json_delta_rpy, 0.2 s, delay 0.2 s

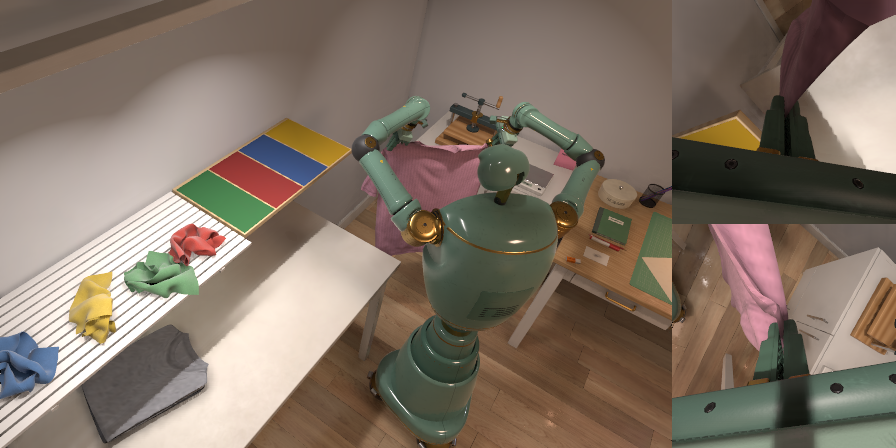R 515 -200 1227, 38 19 -91, 92 -3 38, 3. L 518 224 1229, 20 28 -94, -98 2 -20, 2. Base. Camera -940 753 2302, 69 -16 -70, -16 -98 8

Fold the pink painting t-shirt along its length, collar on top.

{"right": {"position": {"x": 0.0, "y": -0.2, "z": -19.6}, "grip": 0.04}, "left": {"position": {"x": 0.1, "y": 0.1, "z": -18.3}, "rotation": {"roll": -0.1, "pitch": 0.6, "yaw": 0.1}, "grip": 0.00}}
